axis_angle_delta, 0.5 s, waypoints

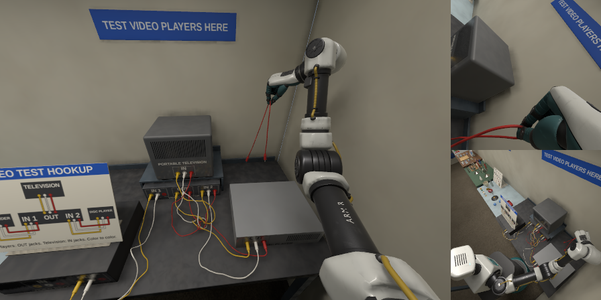R 596 -435 513, 42 -8 -90, 69 67 27, 0, tips 15 44 125, 17 50 125, 7 45 63, -10 43 56, -22 42 51. Base. Head -21 32. Camera 88 -38 688, 77 -31 -56, -37 -93 1

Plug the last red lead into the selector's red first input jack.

position: -1.7 0.0 5.2; rotation: -0.06 -0.99 -0.12 5.7; gripper: 0.1; thumb: 0.2 2.0 -0.8; index: 0.4 -1.8 -0.8; middle: 0.0 0.0 0.0; ring: 0.0 0.0 0.0; little: 0.0 0.0 0.0
base: 0.0 0.0 0.0
